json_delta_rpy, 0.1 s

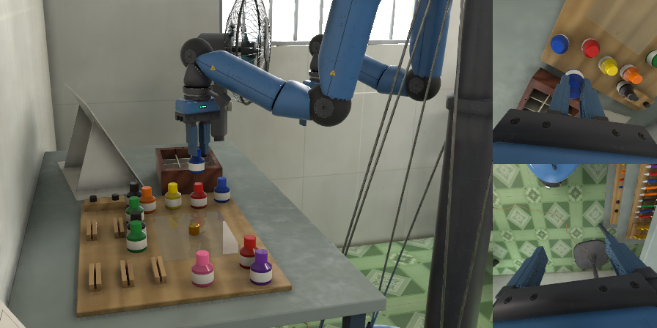R 390 -216 120, 0 0 -100, 54 84 0, 94. L 433 313 137, 0 0 -100, 35 94 0, 20. Base. Camera -396 1317 496, 54 -79 -29, -82 -57 1

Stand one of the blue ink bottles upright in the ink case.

{"left": {"position": {"x": 5.0, "y": -2.7, "z": 1.9}, "rotation": {"roll": 0.0, "pitch": 0.1, "yaw": 0.5}, "grip": 0.00}}
